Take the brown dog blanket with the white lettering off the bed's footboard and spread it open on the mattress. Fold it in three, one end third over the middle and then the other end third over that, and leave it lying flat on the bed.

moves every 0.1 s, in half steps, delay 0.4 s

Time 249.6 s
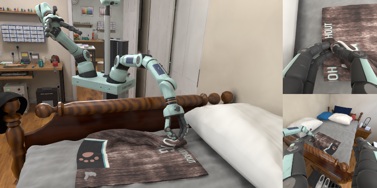C519 R393518557563539433427500431152t500408677i515591678m485591678e328523684 L558642500523584450405507469002t500519675i515491676m485500677e509563615

L494482517507500502500
L487466533513500506500
L479452546519500510500
L476442556523500510500
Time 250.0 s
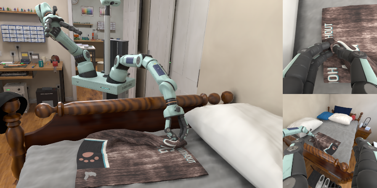C519 R393518557563539433427500431152t500408677i515591678m485591678e328523684 L558643500523583450405507469002t500519675i515491676m485500677e509564615

L475442563526500512500
L473446570528500513500
L473454575528500513500
L472462579528500513500
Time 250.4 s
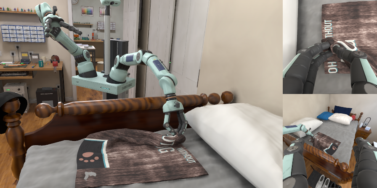C519 R393518557563539433427500431152t500408677i515591678m485591678e328523683 L556637506520588457405506469002t500519675i515491676m485500677e509556617

L474470583528500513500
L476476582528500513500
L477480579527500513500
L478484566524500512500
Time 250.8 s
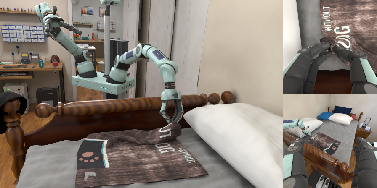C519 R393518557563539433427500431152t500408677i515591678m485591678e328523683 L550626521512596473405504470002t500520675i515491676m485500677e508545620

L484488549518500508500
L492496524
L500504500503500501500
L506512476495500498500
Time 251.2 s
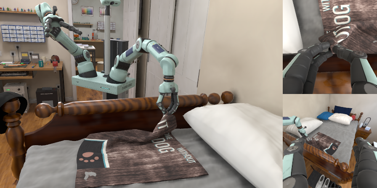C519 R393518557563539433427500431152t500408677i515591678m485591678e328523683 L545620538504600491404501471002t500520675i515491676m485500677e507537624

L513522456490500495500
L517530442485500493500
L520534435482500492500
L519538437482500492500
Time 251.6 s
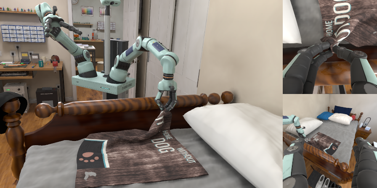C519 R393518557563539433427500431152t500408677i515591678m485591678e328523684 L543619544500600499404500471002t500520675i515491676m485500677e507536625

L517544444485500493500
L518548452485500493500
L518550457485500493500
L515552460487500494500
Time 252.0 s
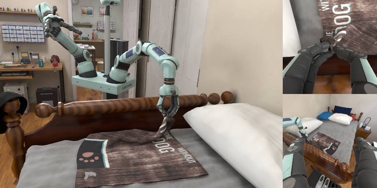C519 R393518557563539433427500431152t500408677i515591678m485591678e328523684 L546625532505599489404501471002t500520675i515491676m485500677e507544621

L514550463487500494500
L512540470490500495500
L509526479492500497500
hold
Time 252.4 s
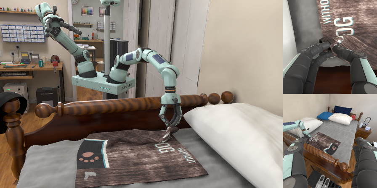C519 R393518557563539433427500431152t500408677i515591678m485591678e328523684 L550635522509597479404503471002t500520675i515491676m485500677e508555617

L501502497
hold
hold
L500500500i500514493m500518490
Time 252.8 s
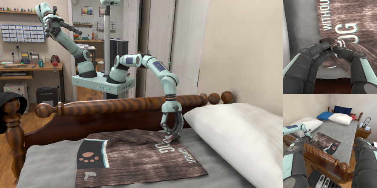C519 R393518557563539433427500431152t500408677i515591678m485591678e328523684 L553644515512596473405504471002t500520675i515491676m485500677e508563614

Lt500485494i500506497m500507495
Lt500500499i500491501m500487500
Lt500510501i500481502m500479500
Lt500513502i500479502m500475501
Lm500478502
Lt500505501i500493500m500488501
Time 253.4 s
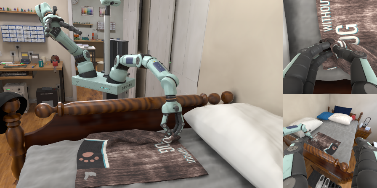C519 R393518557563539433427500431152t500408677i515591678m485591678e328523684 L553644515513595472405504471002t500519675i515491676m485499677e508564614

Li500499500
L500498500t500502500i500499500m500497500
L500488500t500503500i500498500m500497500
L498474501t500502500m500498500
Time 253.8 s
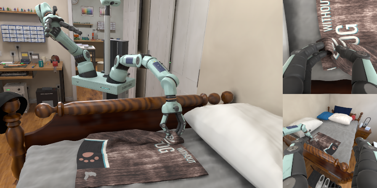C519 R393518557563539433427500431152t500408677i515591678m485591678e328523684 L553644515513595472405504471034t500530676i515471678m485475677e508563614

L496448501t500504500i500495500m500495500
L490432506503500501500t500502500i500498500m500498500
L460444518508500503500t500505500i500495500m500495500e490454508
L428474530515500507500t500507500i500493500m500493500
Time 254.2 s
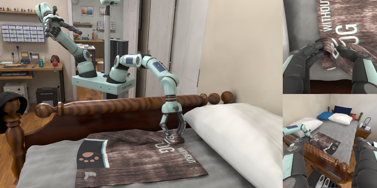C519 R393518557563539433427500431152t500408677i515591678m485591678e328523684 L553643515513595472405504471041t500533676i515469678m485469678e508563614

L411496536520500507500t500509500i500491500m500491500
L410510539520500507500
L408516539520500507500
L408516539521500509500t500501500m500499500
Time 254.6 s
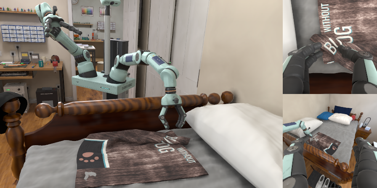C519 R393518557563539433427500431152t500408677i515591678m485591678e328523683 L549632516512596474404504471048t500536677i515466678m485466678e507556616

L414514537518500508500
L427512532517500506500
L447508524513500506500
L467508515508500505500
